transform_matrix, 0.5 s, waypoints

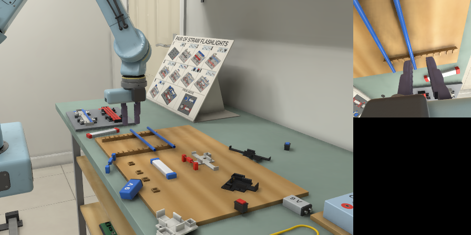R 460 12 67, 0 1 -100, -100 0 0, 22. Base. Camera 154 -877 333, 42 87 -27, 90 -44 0
matrix: 0.002 -1.000 0.001 0.460 -1.000 -0.002 0.006 0.012 -0.006 -0.001 -1.000 0.067; gripper: 0.022
base: 0.000 0.000 0.000

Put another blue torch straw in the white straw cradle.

matrix: 0.001 -1.000 0.002 0.471 -1.000 -0.001 0.003 -0.031 -0.003 -0.002 -1.000 0.059
